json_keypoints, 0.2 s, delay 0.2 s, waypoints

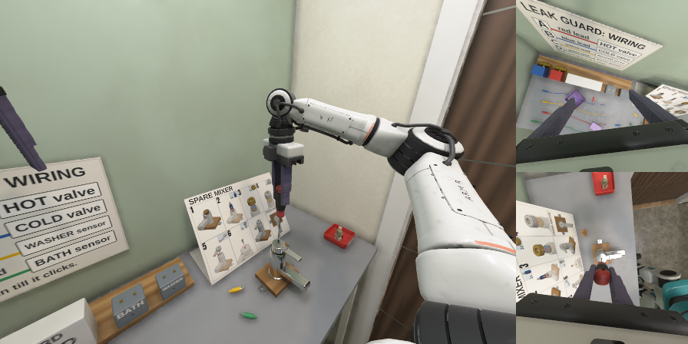R 405 -435 311, -1 -5 -100, -94 34 0, 31. L 568 63 458, 31 -8 -95, 33 -93 18, 128. Base. Camera 136 -66 551, 66 -67 -33, -71 -70 0
{"right": {"points": [407.2, -429.3, 431.3, 429.6, -443.5, 311.5, 381.4, -426.2, 311.4]}, "left": {"points": [530.8, 73.0, 572.1, 591.8, -5.2, 472.0, 543.2, 131.9, 444.6]}, "base": [0.0, 0.0, 0.000]}

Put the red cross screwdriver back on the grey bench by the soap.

{"right": {"points": [407.4, -424.2, 452.9, 415.5, -430.9, 333.0, 395.8, -427.1, 333.1]}, "left": {"points": [531.2, 73.6, 572.5, 591.2, -5.2, 472.2, 543.5, 132.2, 444.9]}}
